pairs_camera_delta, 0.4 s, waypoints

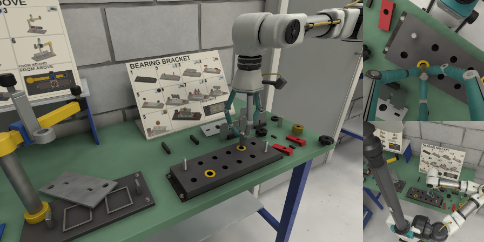R 187 42 615, 6 89 45, -88 26 -39, 11, tips 0 -11 199, 11 6 198, -10 6 199. Base. Camera 1225, -6 -89 -46

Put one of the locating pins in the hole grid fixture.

position x=+0 y=+2 z=+2 rotation rx=+0.3 ry=-0.7 rz=+1.4 grip=-11 thumb thumb_x=+0 thumb_y=+10 thumb_z=-4 index index_x=-14 index_y=-9 index_z=-6 middle middle_x=+13 middle_y=-7 middle_z=-5
